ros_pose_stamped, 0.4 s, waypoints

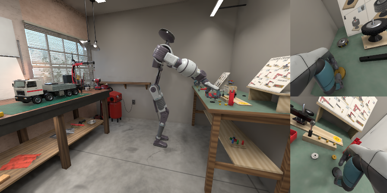R 559 -548 882, 2 -2 -100, 94 -34 3, 6, tips 24 40 133, 26 77 135, 8 54 93. L 570 692 863, 2 1 -100, -88 -48 -3, 7, tips 24 -39 133, 26 -77 135, 8 -55 93. Base. Camera 250 -1798 1148, -27 94 -21, 96 27 -1
right_pose: {position: {x: 0.5589, y: -0.5481, z: 0.8823}, orientation: {x: 0.818, y: 0.575, z: 0.004, w: 0.016}}
right_gripper: {position: 0.0056}
right_thumb: {thumb_x: 0.0243, thumb_y: 0.0398, thumb_z: 0.1335}
right_index: {index_x: 0.0264, index_y: 0.0773, index_z: 0.1350}
right_middle: {middle_x: 0.0085, middle_y: 0.0543, middle_z: 0.0928}
left_pose: {position: {x: 0.5705, y: 0.6916, z: 0.8626}, orientation: {x: -0.860, y: 0.510, z: -0.005, w: 0.012}}
left_gripper: {position: 0.0067}
left_thumb: {thumb_x: 0.0245, thumb_y: -0.0389, thumb_z: 0.1329}
left_index: {index_x: 0.0265, index_y: -0.0773, index_z: 0.1351}
left_middle: {middle_x: 0.0084, middle_y: -0.0546, middle_z: 0.0932}
base: {forward: 0.0000, left: 0.0000, turn_left: 0.000}

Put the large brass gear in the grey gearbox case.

right_gripper: {position: 0.0058}
right_thumb: {thumb_x: 0.0243, thumb_y: 0.0397, thumb_z: 0.1335}
right_index: {index_x: 0.0264, index_y: 0.0774, index_z: 0.1351}
right_middle: {middle_x: 0.0084, middle_y: 0.0537, middle_z: 0.0930}
left_pose: {position: {x: 0.5706, y: 0.6920, z: 0.8517}, orientation: {x: -0.860, y: 0.510, z: -0.005, w: 0.012}}
left_gripper: {position: 0.0072}
left_thumb: {thumb_x: 0.0240, thumb_y: -0.0384, thumb_z: 0.1332}
left_index: {index_x: 0.0264, index_y: -0.0775, index_z: 0.1352}
left_middle: {middle_x: 0.0084, middle_y: -0.0547, middle_z: 0.0930}
base: {forward: -0.0001, left: 0.0001, turn_left: 0.000}
